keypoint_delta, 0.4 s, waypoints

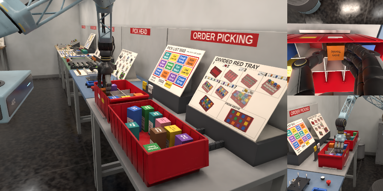R -224 379 1259, -2 100 4, -38 -4 92, 56, tips 0 -40 176, 30 38 179, 0 40 178, -30 34 177. Base. Camera 508, 1 31 95, 100 -2 0

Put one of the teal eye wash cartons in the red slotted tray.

R500460500499500505501500495t500499500i500499500m500499500r500503500 B500500500
